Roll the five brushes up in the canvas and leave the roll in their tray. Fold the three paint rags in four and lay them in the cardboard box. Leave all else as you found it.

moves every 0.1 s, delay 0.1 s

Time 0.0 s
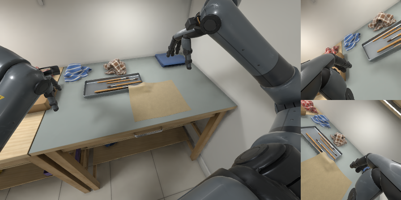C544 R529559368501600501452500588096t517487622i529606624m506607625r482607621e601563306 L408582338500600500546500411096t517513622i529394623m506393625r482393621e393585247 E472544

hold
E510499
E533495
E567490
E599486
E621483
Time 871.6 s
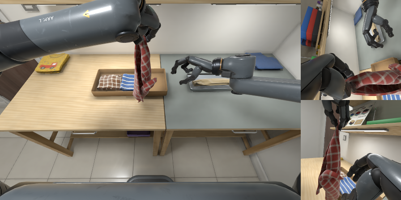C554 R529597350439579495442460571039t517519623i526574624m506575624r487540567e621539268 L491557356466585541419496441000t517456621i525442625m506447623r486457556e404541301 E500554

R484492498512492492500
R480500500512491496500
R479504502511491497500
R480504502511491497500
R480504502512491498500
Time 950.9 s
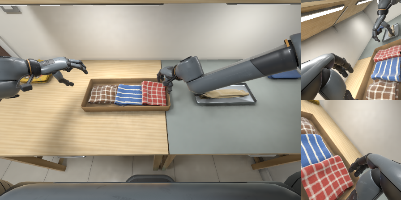C554 R520620360499600505456495590073t516502624i528591625m506591624r487540566e594522297 L415601355529592525431538439070t516496624i527410625m506410625r487460567e375529253 E500554

R519482489501495501500t500497500i500503500m500503500e524495476 L499499491498496503500t500502500i500498500m500498500
R520485487501496501500t500494500i501506500m500506500e524499475 L500499489498496502500t500507500i501493500m500493500
R521488487501496500500t500497500i500503500m500503500e523502474 L499499489497497502500t500503500i500498500m500498500
R521491487501495500500t500495500i500505500m500506500e522503473 L499499489497497503500t500507500i501493500m500493500
R521491487500495501500i500502500m500503500e520502472 L498500489497497503500t500503500i500497500m500497500
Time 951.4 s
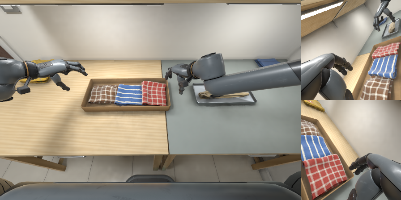C554 R531612354497600508449492585087t517495624i528599625m506598625r487540566e607521284 L414601349523595522433532433083t517503624i528404625m506404625r487460567e375528247 E500554

R521490487500496501500t500495499i500504500m500506500 L499500488497497502500t500506499i500496500m500493500
R520489486501496500500t500498500m500503500 L499500488498496502500t500502500i500498500m500497500
R520489486501495500500t500495499i500505499m500506500e514500471 L498499489498496502500t500506499i501494499m500493500
R518491488500495500500m500504500e513504473 L499500490497497502500
R512495493e507502483 L500500494
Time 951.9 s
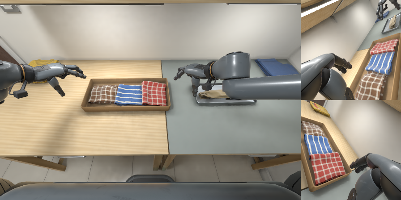C554 R542606347495599509441490580096t516488622i529605624m506606625r487540566e617522269 L413601343517597520437526427096t516511622i529395624m506395625r487460567e375528240 E500554

R504499498500499500500e502499494
hold
R499500501
B499500500
L500500499 B491500500
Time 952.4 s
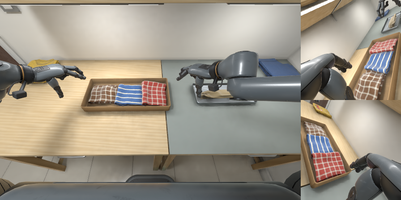C554 R544606345495599509440490579096t517487622i529605624m506607625r487540566e619522264 L414601342516597518437525426096t517513622i529396624m506393625r487460567e375527238 E500554

B477500500
B462500500
B451500500
B445500500
B446500500
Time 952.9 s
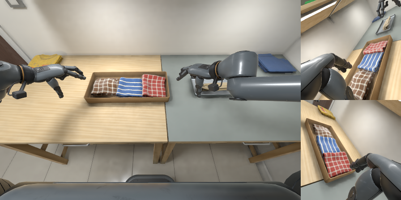C554 R544606345495599509440490579096t517487622i529605624m506607625r487540566e619522267 L413601342516597518437525426096t517513622i529396624m506393625r487460567e375527241 E500554

B453500500
B466500500
B482500500
hold
hold
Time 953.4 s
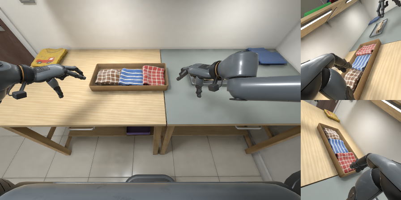C554 R544605346495599510440489579096t517487622i529605624m506607625r487540566e619522266 L413600342516597519437525426096t517513622i529396624m506393625r487460567e375527240 E500554

hold
hold
hold
hold
hold
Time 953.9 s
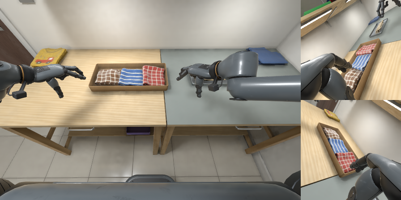C554 R544605346495599509440489579096t517487622i529605624m506607625r487540566e619522265 L413601342516597519437525426096t517513622i529396624m506393625r487460567e375527239 E500554

hold
hold
hold
hold
hold
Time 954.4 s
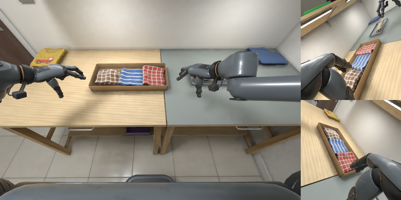C554 R544605345495599509440490579096t517487622i529605624m506607625r487540566e619522264 L413601342516597518437525426096t517513622i529396624m506393625r487460567e375527238 E500554

hold
hold
hold
hold
hold
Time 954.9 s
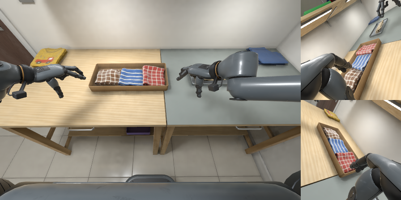C554 R544606345495599509440490579096t517487622i529605624m506607625r487540566e619522264 L413601342516597518437525426096t517513622i529396624m506393625r487460567e375527238 E500554

hold
hold
hold
hold
hold
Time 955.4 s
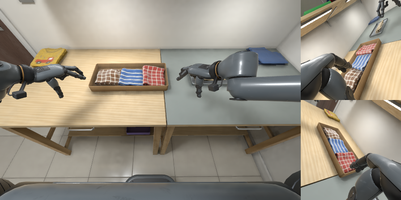C554 R544606345495599509440490579096t517487622i529605624m506607625r487540566e619522264 L413601342516597518437525426096t517513622i529396624m506393625r487460567e375527238 E500554

done
